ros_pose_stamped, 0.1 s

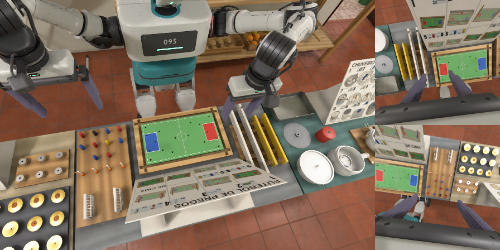R 404 -314 292, 0 0 -100, 0 -100 0, 128. L 468 157 220, 0 0 -100, 0 -100 0, 72. Base. Camera 732 -116 747, -43 18 -89, 23 97 8
right_pose: {position: {x: 0.4037, y: -0.3141, z: 0.2922}, orientation: {x: -1.000, y: 0.001, z: 0.000, w: 0.001}}
right_gripper: {position: 0.1280}
left_pose: {position: {x: 0.4684, y: 0.1567, z: 0.2201}, orientation: {x: 1.000, y: -0.001, z: -0.001, w: 0.001}}
left_gripper: {position: 0.0720}
base: {forward: 0.0000, left: 0.0000, turn_left: 0.000}

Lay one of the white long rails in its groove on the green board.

right_pose: {position: {x: 0.4038, y: -0.3139, z: 0.2923}, orientation: {x: -1.000, y: 0.001, z: 0.000, w: 0.001}}
left_pose: {position: {x: 0.4801, y: 0.1822, z: 0.1941}, orientation: {x: 1.000, y: 0.000, z: 0.000, w: 0.000}}
left_gripper: {position: 0.0600}
